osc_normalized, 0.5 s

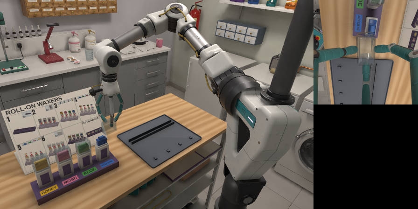R 467 -335 236, 2 -1 -100, 15 -99 1, 34, tips 0 -24 198, 21 12 199, -18 11 198. Base. Camera 395 517 811, -13 -86 -49, -99 11 6

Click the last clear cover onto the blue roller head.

[0.178, 0.054, -0.054, 0.003, -0.004, -0.106, 0.78, 0.000, 0.000, 0.000, 0.000, 0.000, 0.000, 0.000, 0.000, 0.000, 0.000, 0.000, 0.000]
